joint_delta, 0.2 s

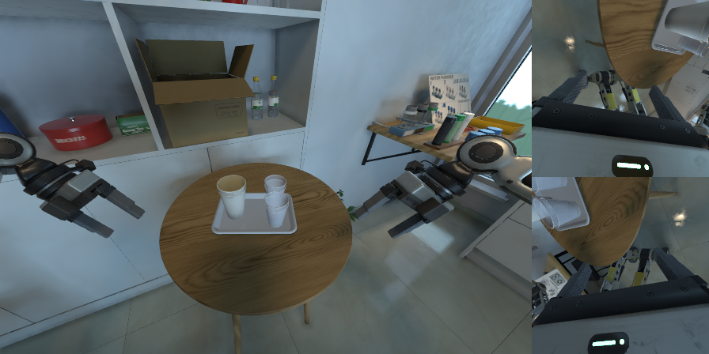R joints 48 70 -41 107 108 -85 -148, 398 -258 153, 0 55 -84, 0 -84 -55, 110. L joints 33 69 -20 98 106 -96 -157, 399 330 155, 0 -54 -84, 1 -84 54, 110. Torso joints 331. Base. Head 0 35. Camera 128 0 471, 82 0 -57, 0 -100 0

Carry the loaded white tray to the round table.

done
